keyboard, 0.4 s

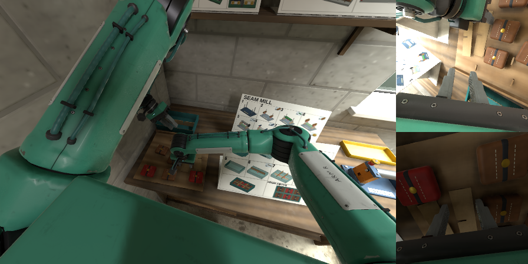R -66 635 327, 2 100 9, -98 0 19, 48. L -124 470 451, 63 76 -15, -74 64 18, 26. Base. Head 17 49. Camera 1533, 0 75 66, 100 0 0

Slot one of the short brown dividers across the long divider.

R> d1 f4
